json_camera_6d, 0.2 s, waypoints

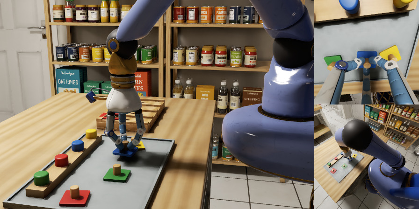R -83 99 881, 0 96 27, 74 -18 65, 12, tips 0 -12 146, 12 7 147, -13 7 146. Base. Camera 384, 0 -96 -27
{"arm": {"position": [-0.083, 0.099, 0.881], "rotation": [-0.670, -0.199, 0.715, 0.742, -0.181, 0.646], "gripper": 0.012, "thumb": [0.000, -0.012, 0.146], "index": [0.012, 0.007, 0.147], "middle": [-0.013, 0.007, 0.146]}, "base": [0.000, 0.000, 0.000]}

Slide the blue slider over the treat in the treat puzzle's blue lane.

{"arm": {"position": [-0.083, 0.075, 0.875], "rotation": [-0.670, -0.199, 0.715, 0.742, -0.181, 0.645], "gripper": 0.000, "thumb": [0.000, 0.003, 0.138], "index": [-0.008, -0.005, 0.133], "middle": [0.007, -0.004, 0.134]}, "base": [0.000, 0.000, 0.000]}
